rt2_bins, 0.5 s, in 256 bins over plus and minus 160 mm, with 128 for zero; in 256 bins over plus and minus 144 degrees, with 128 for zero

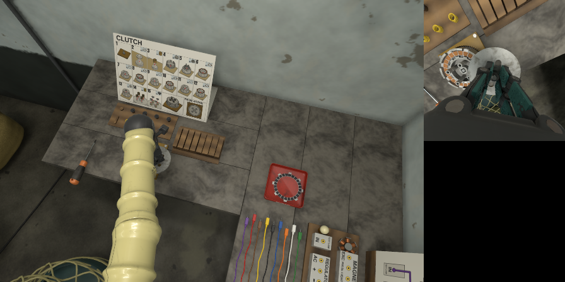R 772 -247 140, 0 0 -100, -58 -81 0, 16. Base. Camera 543 -581 1071, 37 17 -91, 41 -91 0

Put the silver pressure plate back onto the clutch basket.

0 138 190 118 128 128 128 255 128 128 128
